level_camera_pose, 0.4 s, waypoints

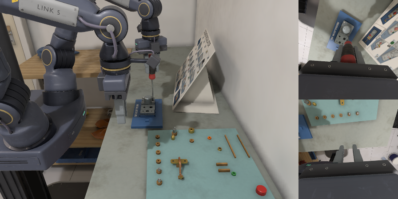R -80 303 487, 0 100 0, -1 0 -100, 24. L -1 312 834, 0 100 0, 93 0 36, 29. Base. Camera 1350, -2 47 88, 100 4 0
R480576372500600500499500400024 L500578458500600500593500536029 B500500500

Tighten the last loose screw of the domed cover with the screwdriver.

R480576372500600500498500400024 L500579459500600500594500535001
